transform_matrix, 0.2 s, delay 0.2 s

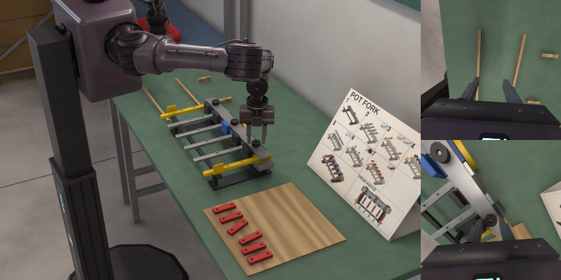R 443 -265 120, 0 0 -100, 82 -57 0, 36. L 395 369 149, 0 0 -100, 100 -9 0, 54. Base. Camera -396 -1476 1084, 40 73 -55, 87 -50 -3
right matrix: 0.570 0.822 -0.003 0.443 0.822 -0.570 0.000 -0.265 -0.001 -0.002 -1.000 0.120; gripper: 0.036
left matrix: 0.092 0.996 -0.003 0.395 0.996 -0.092 0.005 0.369 0.005 -0.003 -1.000 0.149; gripper: 0.054
base: 0.000 0.000 0.000

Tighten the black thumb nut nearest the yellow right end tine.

right matrix: -0.277 0.961 -0.003 0.446 0.961 0.277 -0.002 -0.265 -0.001 -0.003 -1.000 0.120
left matrix: 0.092 0.996 -0.003 0.395 0.996 -0.092 0.006 0.369 0.006 -0.003 -1.000 0.149
